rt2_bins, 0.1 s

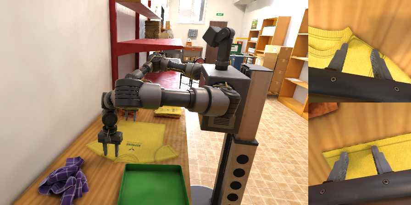R 572 -160 829, 0 0 -100, -100 -2 0, 47. L 562 240 828, 0 0 -100, 100 3 0, 46. Base. Camera 254 981 1414, 13 -93 -36, -99 -15 4

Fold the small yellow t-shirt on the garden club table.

0 128 128 126 128 129 128 139 128 128 125 128 128 128 148 128 128 128
